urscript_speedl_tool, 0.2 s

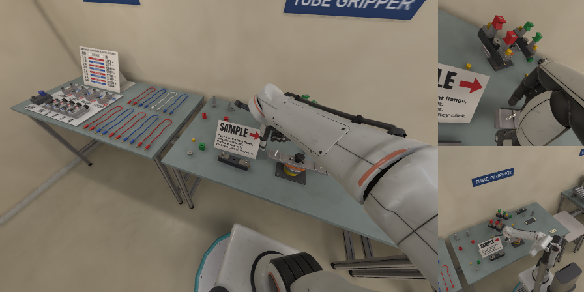R 217 472 428, 2 100 -1, 73 0 68, 33, tips 21 29 177, 22 104 178, 9 61 105, -14 57 94, -30 56 84. Base. Camera 643, 0 76 65, 100 0 0

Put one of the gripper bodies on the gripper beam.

speedl(in_tool([0.166, -0.155, 0.047, 0.01, 0.01, -1.16]), a=5)
rq_move(194)
set_thumb([0.000, 0.000, 0.000])
set_index([0.000, 0.000, 0.000])
set_middle([0.000, 0.000, 0.000])
set_ring([0.000, 0.000, 0.000])
set_little([0.000, 0.000, 0.000])
set_base([0.000, 0.000, 0.00])
